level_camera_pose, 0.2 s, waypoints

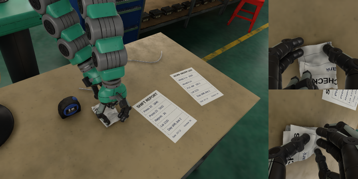R -4 567 491, 56 76 -33, 65 -65 -39, 10, tips 0 -14 146, 12 13 146, -12 13 147. L 15 583 436, 15 97 -17, -88 5 -47, 34, tips 0 26 145, 12 -25 147, -12 -25 147. Camera 602, 10 70 71, 99 -14 0
R499642373556576467565435461010t500500500i500500500m500500500 L504646359515597483412505453034t500500500i500500500m500500500

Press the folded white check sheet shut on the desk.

R499642373556576467565435461011 L504648359514597483412505453038t500503501m500496502
